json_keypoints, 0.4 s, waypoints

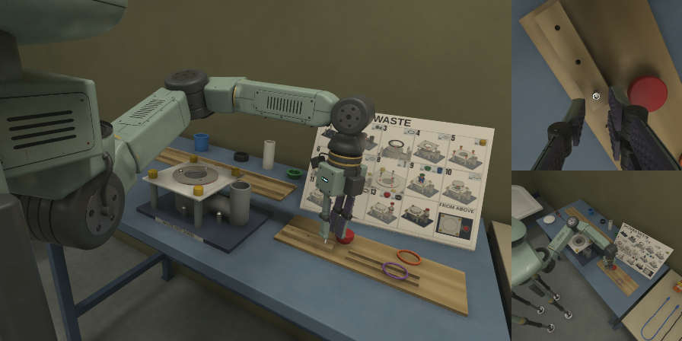R 604 -272 911, 0 0 -100, 87 -50 0, 23. Base. Camera 40 -398 1252, 81 46 -37, 52 -85 7
{"arm": {"points": [604.0, -272.6, 1030.8, 585.7, -261.6, 910.8, 622.9, -282.9, 910.8]}, "base": [0.0, 0.0, 0.000]}

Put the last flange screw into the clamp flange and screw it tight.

{"arm": {"points": [603.4, -271.4, 1015.6, 585.3, -260.7, 895.5, 622.5, -282.1, 895.7]}}
